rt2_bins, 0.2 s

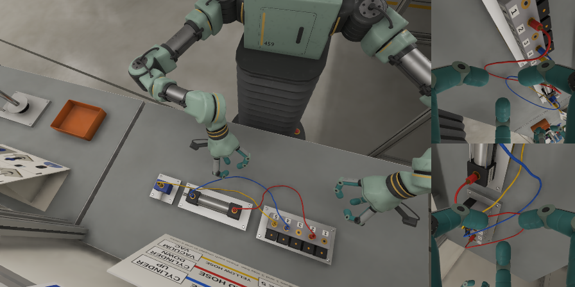R 550 -45 180, 32 31 -89, -93 29 -23, 37, tips 0 -26 133, 23 13 133, -22 13 133. L 557 298 181, 23 -38 -90, 97 5 23, 36, tips 0 26 132, 22 -13 132, -23 -13 133. Base. Camera 762 56 883, -36 -23 -90, -33 94 -11

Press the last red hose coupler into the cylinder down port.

0 103 121 129 143 112 127 189 128 128 128 128 128 128 128 128 128 103 134 129 108 116 128 190 128 128 128 128 128 128 128 128 128 128 128 128
